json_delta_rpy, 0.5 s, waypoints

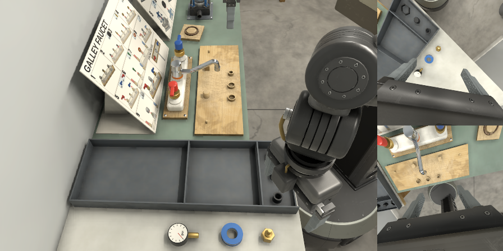R 405 -306 236, 1 0 -100, -48 -87 -1, 80. L 602 250 239, 0 0 -100, 0 100 0, 110. Camera 838 406 761, -22 -58 -78, -90 42 -7

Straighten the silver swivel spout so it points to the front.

{"right": {"position": {"x": -54.9, "y": -22.8, "z": 6.0}, "rotation": {"roll": -0.2, "pitch": 0.6, "yaw": 0.0}}, "left": {"position": {"x": 0.8, "y": 0.3, "z": 0.2}, "rotation": {"roll": 0.0, "pitch": 0.0, "yaw": 0.1}}}
